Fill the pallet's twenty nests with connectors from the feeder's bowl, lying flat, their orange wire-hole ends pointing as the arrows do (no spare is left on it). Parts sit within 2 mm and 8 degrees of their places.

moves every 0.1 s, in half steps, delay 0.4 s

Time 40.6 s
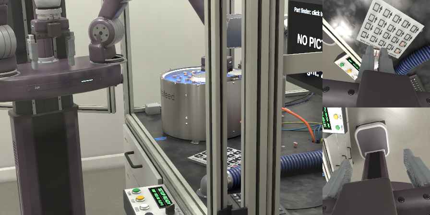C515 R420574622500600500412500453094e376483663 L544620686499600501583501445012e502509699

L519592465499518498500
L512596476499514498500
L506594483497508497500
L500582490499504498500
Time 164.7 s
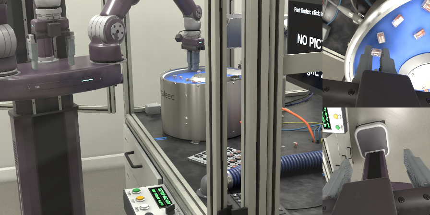C515 R420574623500600500412500453094e376483663 L530612802500600500558500419018e492514761

L504500398498520500500
L504504396498526500500
L504506396498532501500
L504506396498534501500
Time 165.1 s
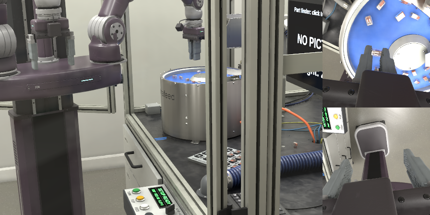C515 R420574623500600500412500453094e376483663 L532604787500600501553501415018e489505751

L504508396498534500500
Re500502500 L506506397498536500500e507484454
L506506397498536500500
L506506397498536500500
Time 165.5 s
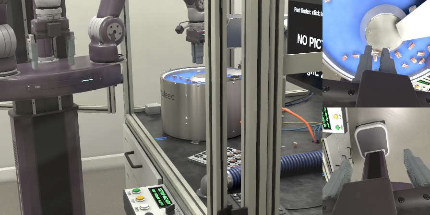C515 R420574623500600500412500453094e376483663 L533605765500600501534501406018e489500739

L506506399498536500500
L502506398498536500500
L504508398498536500500
L504510396498536501500
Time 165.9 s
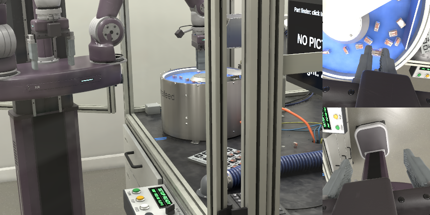C515 R420574623500600500412500453094e376483664 L535606746500600501511501401018e490498729

L504516398498536500500
L505524402498536500500
L506536405498536500500
L505548411498534500500
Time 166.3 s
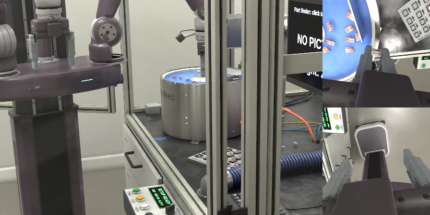C515 R420574623500600500412500453094e376483664 L536608721500600501481501402018e492498719

L505562421498534500500
L504574431496536499500
L503582443496534499500
L503588455498532500500
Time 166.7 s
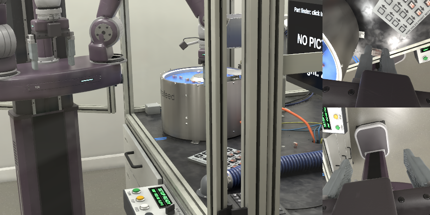C515 R420574622500600500412500453094e376483664 L538615704500600501459501409018e497503708

L500592465499528498500
L496596472499522498500
L494594480499516498500
L495588486499510498500
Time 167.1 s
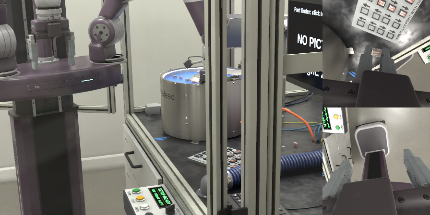C515 R420574622500600500412500453094e376483664 L539631690499600501438500422018e507516699

L496578493
L498564500
L498544501
L498526501
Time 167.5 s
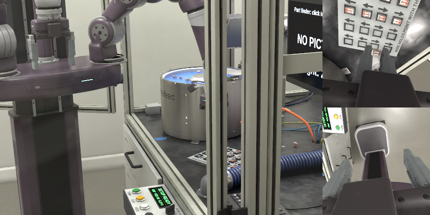C515 R420574622500600500412500453094e376483664 L539651684499600501427500431018e514532693

L498512501
hold
hold
hold
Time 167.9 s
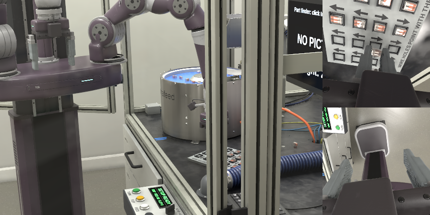C515 R420574622500600500412500453094e376483664 L539664684500600500427500432018e517541692

hold
hold
L498498501
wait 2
L498498501
L497500503
L497504503
L497506503
L498504501
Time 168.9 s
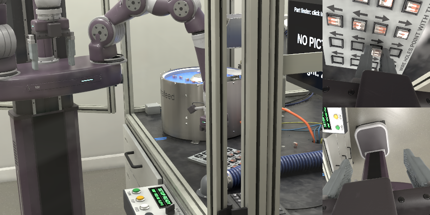C515 R420574622500600500412500453094e376483664 L539665684500600500427500432018e517542692

L498504501
hold
L498500501
hold
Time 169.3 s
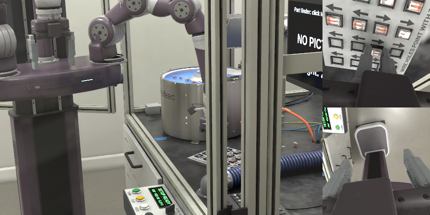C515 R420574622500600500412500453094e376483664 L539666684500600500427500432018e517543692

hold
L498498500500500500515
L498498500500500500505
hold
hold
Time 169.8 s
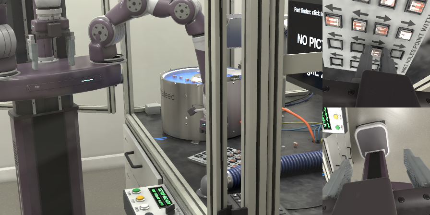C515 R420574622500600500412500453094e376483664 L539667685500600500427500432018e517544692

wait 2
L496486501
L496472501
L498454501
L498438501500498500500
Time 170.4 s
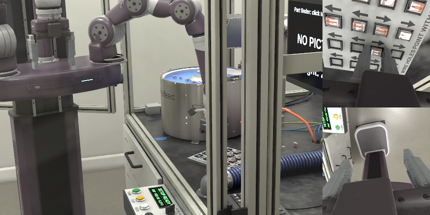C515 R420574622500600500412500453094e376483664 L539667684500600500427500432023e517544692

L497420505500492500500
L496406509500486500500
L494402515500476502500
L495404521501468502500
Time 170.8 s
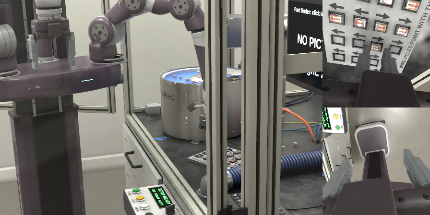C515 R420574622500600500412500453094e376483664 L539660684500600500427500432023e515536693

L495410528502464500500
L496412532500464500500
L494416542500462502500
L492418551500462502500
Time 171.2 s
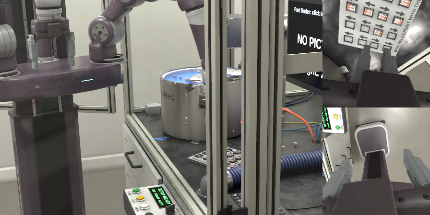C515 R420574622500600500412500453094e376483663 L538641687500600500437500423023e508519697

L487428561501462502500
L486436569502462500500
L484446574502462500500
L483456578501462502500
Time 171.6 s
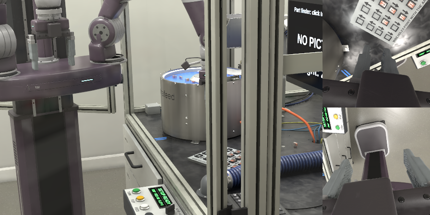C515 R420574622500600500412500453094e376483663 L537620696500600499463500407023e499505705

L484464583501462502500
L485470587502464500500
L482478592502464500500
L481486594502466500500
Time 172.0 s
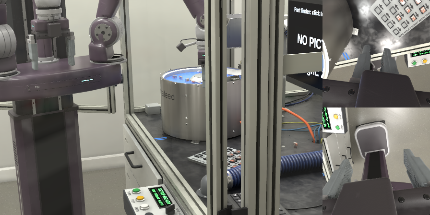C515 R420574622500600500412500453094e376483663 L534609711500600500491500400023e490497714

L481502596502474500500
L482520592502484500500
L486540565
L492552535
